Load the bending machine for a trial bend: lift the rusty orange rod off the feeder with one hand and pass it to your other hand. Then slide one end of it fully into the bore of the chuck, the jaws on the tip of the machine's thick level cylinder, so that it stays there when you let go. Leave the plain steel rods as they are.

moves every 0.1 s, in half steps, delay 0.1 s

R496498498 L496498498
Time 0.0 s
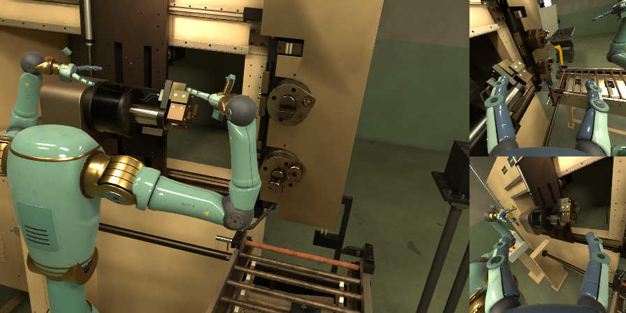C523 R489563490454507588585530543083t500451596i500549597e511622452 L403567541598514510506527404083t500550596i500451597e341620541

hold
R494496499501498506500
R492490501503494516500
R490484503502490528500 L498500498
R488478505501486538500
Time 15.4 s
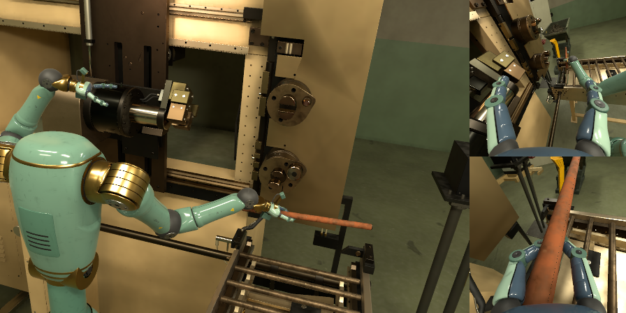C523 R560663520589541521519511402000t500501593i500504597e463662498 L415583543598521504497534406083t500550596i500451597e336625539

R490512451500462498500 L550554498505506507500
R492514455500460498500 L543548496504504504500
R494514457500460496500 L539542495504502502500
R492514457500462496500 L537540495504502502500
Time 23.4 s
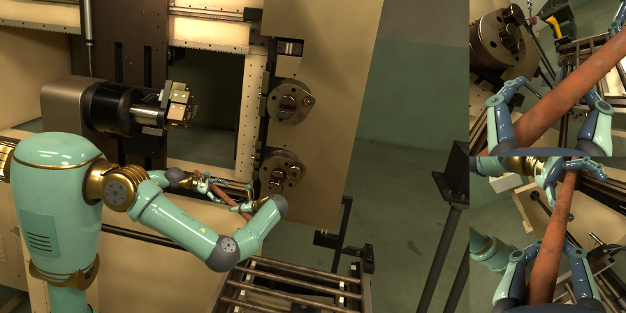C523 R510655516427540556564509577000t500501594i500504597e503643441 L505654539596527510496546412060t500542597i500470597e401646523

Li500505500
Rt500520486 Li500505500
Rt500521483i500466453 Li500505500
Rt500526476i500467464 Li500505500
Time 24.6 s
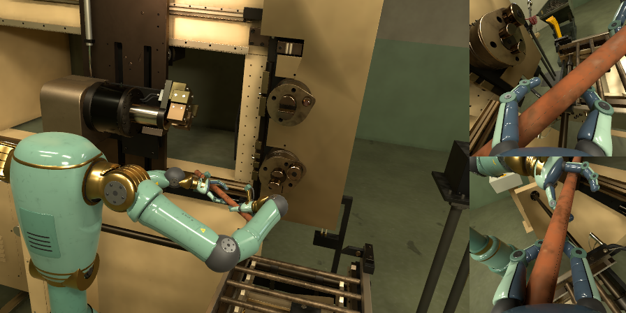C523 R510655516427540556564509577000t500502593i500505597e503643441 L505654539596527510496546412043t500542597i500488597e401646523

Li500506500
Rt500520483 Li500504500
Ri500464458 Lt500484500i500511494
Lt500471497i500524483
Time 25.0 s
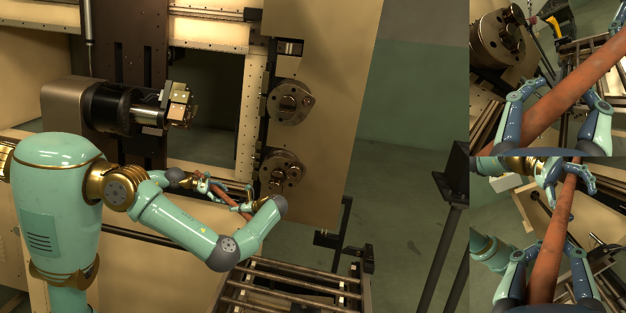C523 R510655516427540556564510577000t500502593i500505597e503643441 L505654539596528510496546412037t500542597i500493597e401646523

Lt500462491i500531469
Lt500470488i500525472
Lt500480490i500515489
Lt500478489i500518488
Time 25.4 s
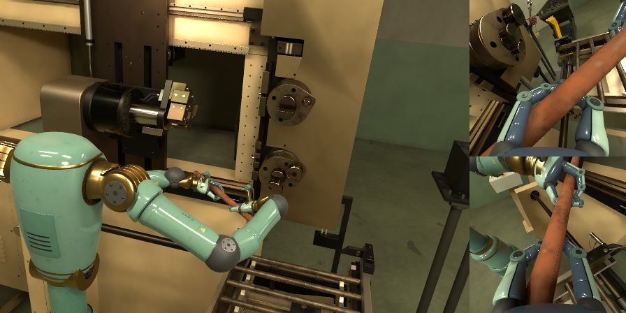C523 R510655516427540555563510577000t500502593i500505597e503643441 L505654539596528510496547412000t500516594i500513583e401646523

Lt500477488i500519486
Lt500476487i500520483
Rt500520483i500464457 Lt500473485i500519481
hold
Lt500472484i500518480
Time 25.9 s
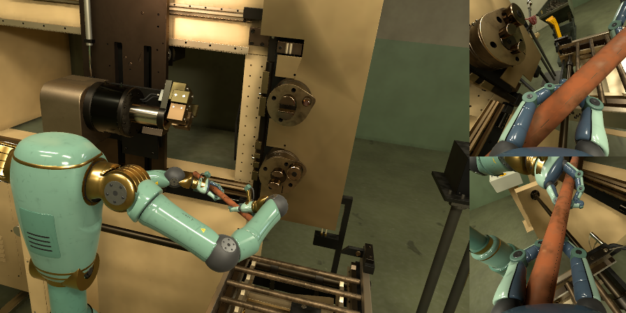C523 R510655516427540555563510577000t500502593i500505597e503643441 L505654539596528510496547412000t500519596i500516587e401646524

R496496498502500500500t500516488i500468470 Lt500471482i500518478
Rt500506497i500486493
Rt500499500i500501500 Li500519477
Rt500497500i500503500
Rt500496499i500504499 Li500520476
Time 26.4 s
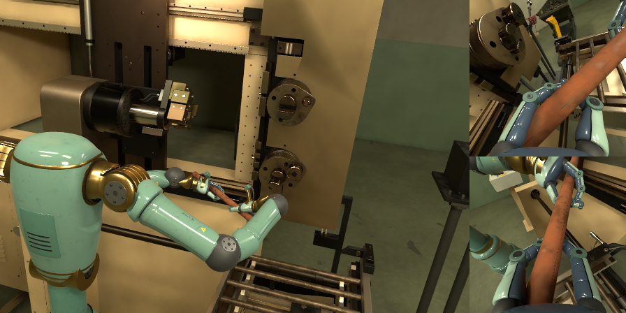C523 R510655516427541555563510577000t500500594i500506598e503643441 L505654539596528510496547412000t500519596i500515588e401646524

Rt500482501i500515498
Rt500470503i500530497 Li500520475
Rt500470502i500536495
R496498498i500531494 Lt500471483
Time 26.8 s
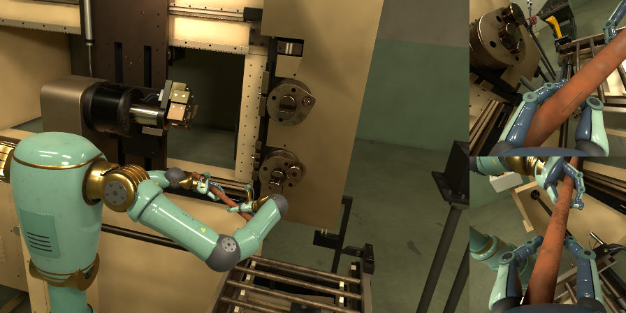C523 R510655516427540555563509577023t500485596i500519597e503643441 L505654539596528510496547412000t500519596i500515588e401646523

Ri500509499
Ri500497502
Ri500491503
R496490496t500499500
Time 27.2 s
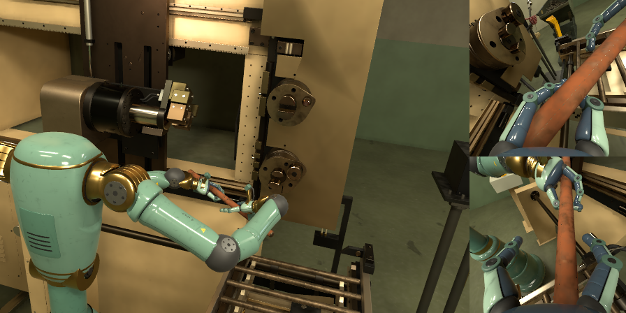C523 R510655516427540556563509577066t500465596i500542594e503643441 L506654539596528510496548412000t500519596i500515588e401646523

R496452496
R497416492502502502500 L496492500
R492416481507502513500 L499486514498496498500
R484434473514504523500 L504478528498490496500
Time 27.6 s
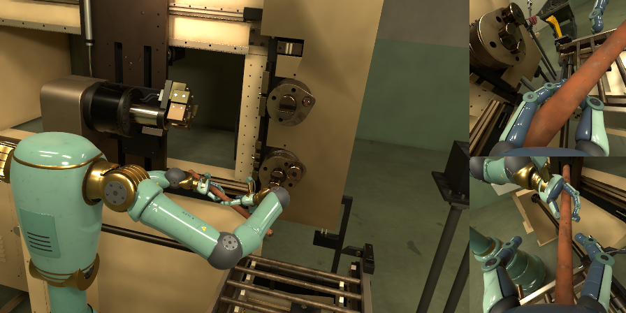C523 R510646515427539556564509577060t500465596i500536596e504641440 L506654539596528510496548412000t500519596i500515588e401646523

R476456474517506530500 L505462533499488494500
R474474482519506532500 L505448531499488492500
R473486492519506532500 L504434524499490492500
R472490500519506532500 L502430520499490494500
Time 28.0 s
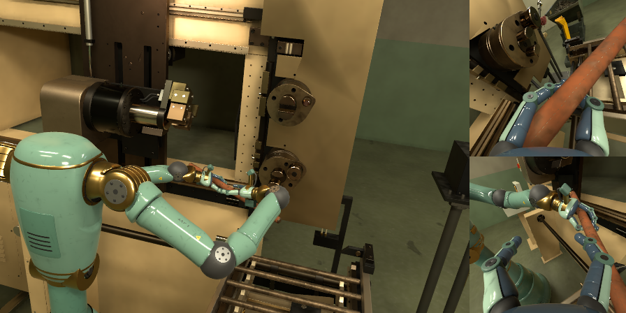C523 R506636511424517562564513575060t500464596i500536596e500647437 L508648546595524518504549413000t500519596i500515588e404642524

R473494506519506532500 L499428516499490494500
R477498514519506532500e473538512 L499426514499490494500e514462505
R480504524519506532500e474536520 L497426512499490494500e511454511
R481510532519506532500 L495428510498490496500e507450515
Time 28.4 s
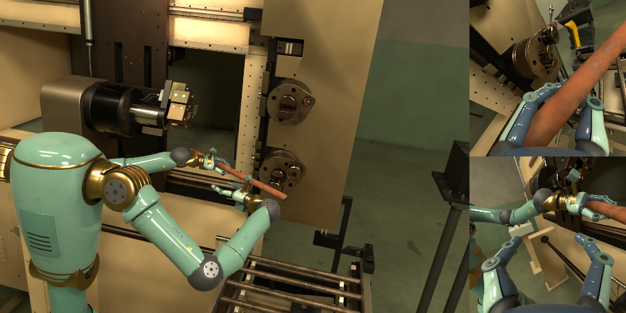C523 R501634513426487566564519575060t500464596i500536596e492658439 L509632551595519526513549414000t500519596i500515588e407634526

R484514543519506534500 L493432509498492496500e505450514
R489518555521506532500e462546567 L493436509498494496500e503452512
R494526570519506532500e458546591 L491442511498494496500e503454510
R499534584517506530500e465532601 L491448515498494496500e503460506
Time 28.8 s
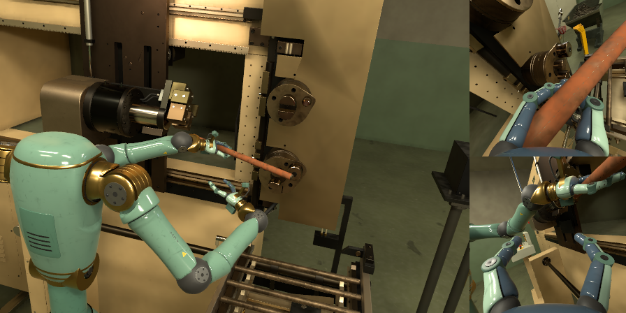C523 R499638524436460565562523575060t500464596i500536596e484668452 L509618554594517531519550415000t500519596i500515588e407624529

R504538593516506527500e477510604 L490460521e506466503
R508536593514506523500e489492605 L492470523498498498500e506472499
R507530575511504517500 L494482520e507480495
R505522553507502511500 L495490514496500498500e507486495
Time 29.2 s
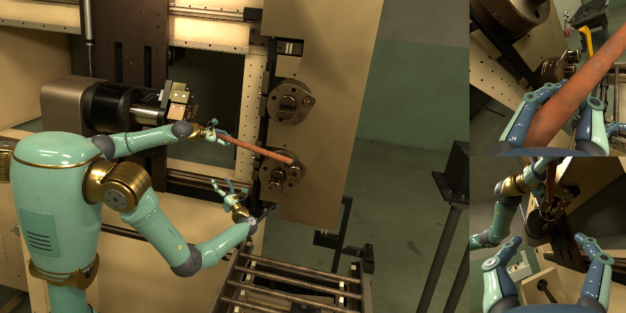C523 R501645541446443562560526576060t500464596i500536596e480669468 L508612559593516533522550416000t500519596i500515588e407619529

R502510526 L493494505e504486498
hold
L492494495496500498500
hold
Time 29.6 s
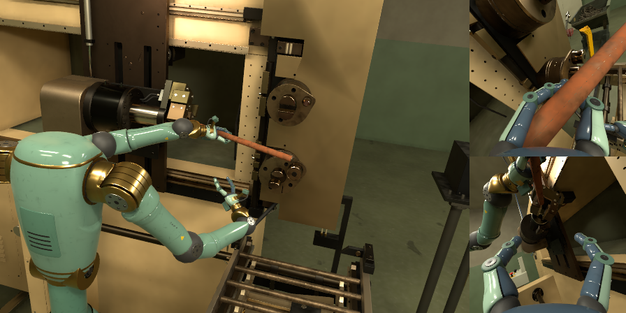C523 R502648549450438561559526576060t500464596i500536596e480666476 L508611562593515533522550416000t500519596i500515588e407617530

hold
hold
L493496493
L491496491
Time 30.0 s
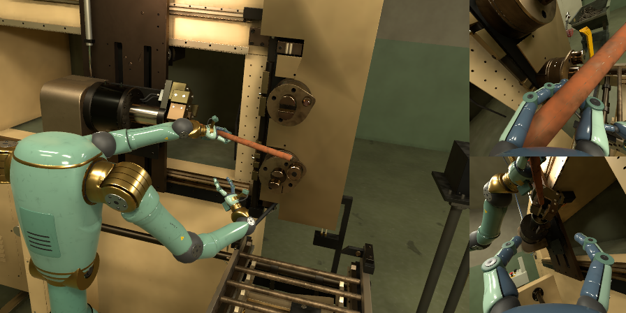C523 R502648549450438561559527576060t500464596i500536596e480666476 L508611561593515533522549416000t500519596i500515588e408617529

hold
hold
hold
L494496501496500498500
